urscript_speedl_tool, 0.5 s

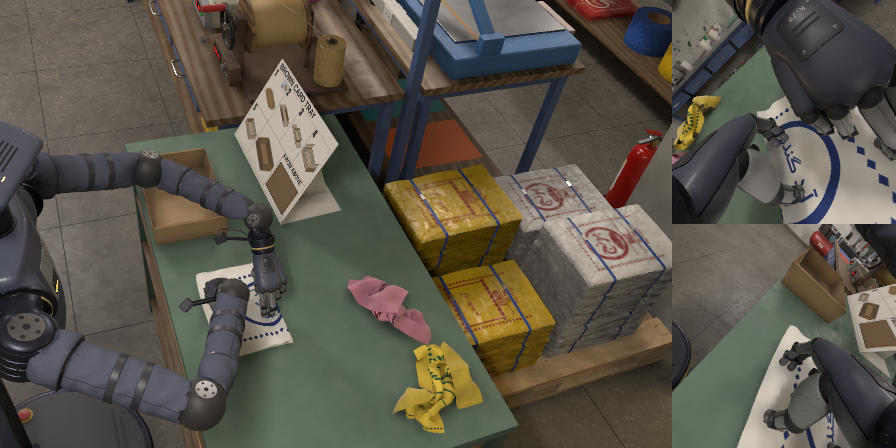R -145 1414 1038, 0 100 1, -35 -1 94, 64, tips 15 7 124, 24 86 125, 6 86 125, -10 40 66, -21 39 60. L -33 1414 1082, 0 100 -1, -36 1 93, 64, tips 15 -7 125, 24 -86 125, 6 -86 125, -10 -40 66, -21 -39 59. Base. Camera 2270, 8 72 69, 99 -11 0

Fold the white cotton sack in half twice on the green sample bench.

speedl(in_tool([-0.002, 0.000, 0.007, 0.00, 0.00, 0.00]), a=5) # right
rq_move(84) # right
set_thumb([0.000, 0.001, 0.002]) # right
set_index([0.000, 0.000, 0.000]) # right
set_middle([0.000, 0.000, 0.000]) # right
set_ring([0.000, 0.000, 0.000]) # right
set_little([0.000, 0.000, 0.000]) # right
speedl(in_tool([0.001, 0.000, 0.005, -0.02, 0.00, 0.00]), a=5) # left
rq_move(85) # left
set_thumb([0.000, 0.000, 0.000]) # left
set_index([0.000, 0.000, 0.000]) # left
set_middle([0.000, 0.000, 0.000]) # left
set_ring([0.000, 0.000, 0.000]) # left
set_little([0.000, 0.000, 0.000]) # left
set_base([0.000, 0.000, 0.000])
